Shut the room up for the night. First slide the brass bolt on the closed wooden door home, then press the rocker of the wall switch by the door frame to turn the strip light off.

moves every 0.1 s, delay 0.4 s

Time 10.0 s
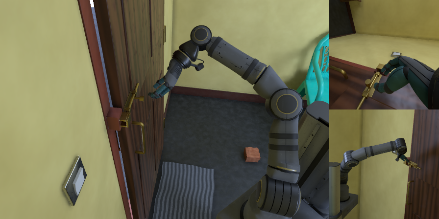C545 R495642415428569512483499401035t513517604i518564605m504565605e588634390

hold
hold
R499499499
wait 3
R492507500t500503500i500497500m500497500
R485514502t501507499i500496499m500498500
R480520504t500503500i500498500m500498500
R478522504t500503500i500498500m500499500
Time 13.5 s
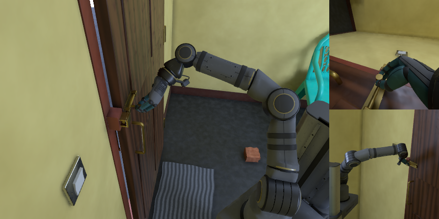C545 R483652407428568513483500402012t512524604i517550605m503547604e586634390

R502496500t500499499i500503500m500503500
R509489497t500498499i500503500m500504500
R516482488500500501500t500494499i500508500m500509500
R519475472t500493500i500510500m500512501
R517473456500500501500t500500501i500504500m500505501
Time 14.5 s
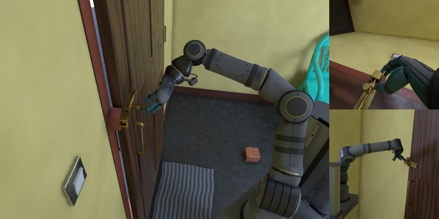C545 R489644399427567513483500402030t512517604i517560605m503559605e591629384

R481496427500499502500t500505500i500495500m500495500
R478497428t500505500i500494500m500495500
R475498429500500502500t500503499i500498500m500499500
R471499431500500502500t501512496i500493497m500496498
R466500435501500503500t500501500i500499500m500499500
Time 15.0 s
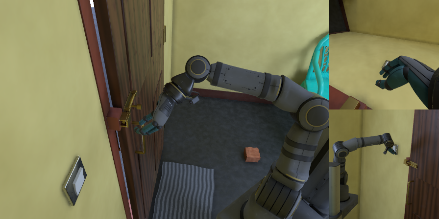C545 R486639372425565513483500401015t512526605i517553605m503553605e596623372

R459501442t501508497i500494498m500497499
R455502452500499502500t502513495i500491497m501495499
R455503468t502519491i499487494m501494497
R461502483500500502500t502513494i499491496
R470500494t500492503i500503502m500503502e469498440
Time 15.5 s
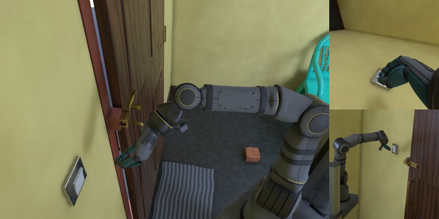C545 R475638346424563514483500402001t513534603i517547605m503548605e591619365

R477496499e473502441
R482495501i501502501e476505452
R486497501e480506468
R490499501
hold
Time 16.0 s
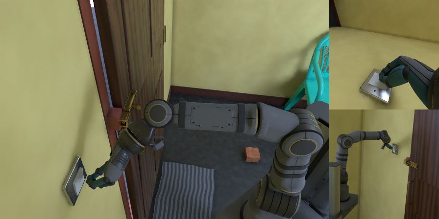C545 R460640336424563513483500401000t512537602i517546605m504546604e576615348

R497500501500500501500
hold
Rm499502501
hold
R500500501
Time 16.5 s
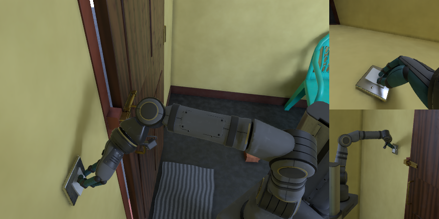C545 R456638336423562513483500401003t513531604i518547605m504546605e569617335

R509501500500501499500m499503502e516495523
R518502499t500497500i500503500m499506502e529494559
R532500498500500499500t500492500i500509500m500510501e540498581
R543495498t500486500i500514500m500513499
R550487499500499502500t500483500i500517500m501513499
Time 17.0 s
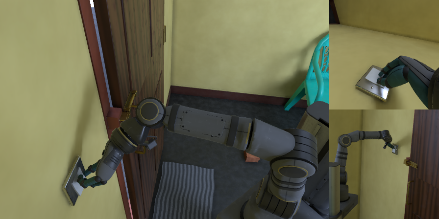C545 R456638336422561513483500401003t513531604i518548605m503547605e569617335

R553483501t500481500i500518500m501515500
R549484503t500481500i500518500m500518500
R541487504t500481500i500518500m500520500
R527492503t500483499i500517499m500520500
R514496502t500487498
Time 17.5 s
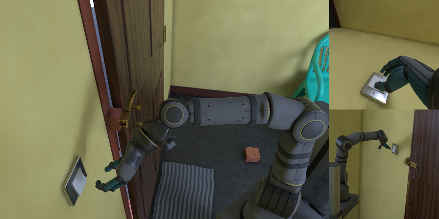C545 R470638335423562513483499401033t513517605i518563605m503562605e583616359

Ri500506498m500507499
hold
hold
hold
Ri500503499
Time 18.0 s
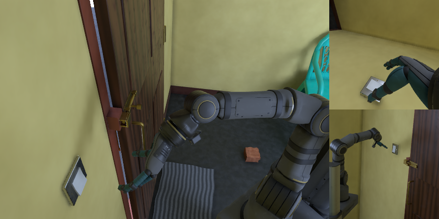C545 R483634336422561513483500401081t512492604i518588605m504589606e597620366

hold
R498500500
hold
hold
hold
hold
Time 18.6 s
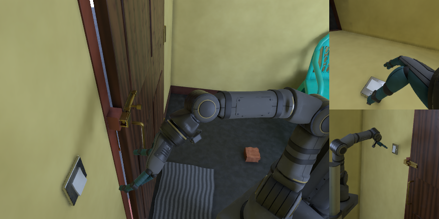C545 R483634336422562513483500401081t512489603i518587605m503590605e597620366

hold
hold
hold
hold
hold
